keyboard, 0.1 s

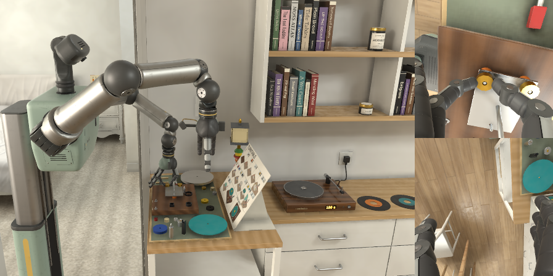R 8 501 1278, 0 100 0, -3 0 100, 126, tips 0 -75 145, 23 74 147, 0 74 147, -23 74 147. L -189 879 1882, -5 100 -1, 97 5 24, 18, tips 0 20 144, 23 -86 142, 0 -16 145, -23 -88 140. Base. Camera 954, 1 32 95, 100 -2 0

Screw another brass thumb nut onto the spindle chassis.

R> s1 L> e1 x17
